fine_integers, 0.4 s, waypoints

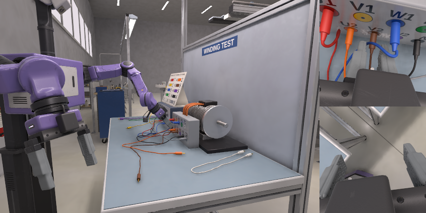R 473 -474 166, 33 -10 -94, -30 -95 0, 94. L 618 239 89, 61 25 -75, 38 -92 0, 22. Base. Camera 708 -797 351, -14 98 -14, 99 14 -1
47256,-47413,16633,30094,-4568,5282,9400,61848,23851,8929,-27639,-5441,-10377,2192,0,0,0

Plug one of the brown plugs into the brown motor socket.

47104,-47493,16594,30134,-4522,5228,9400,61647,15760,12571,-29280,-4302,-7860,2209,-1,0,41
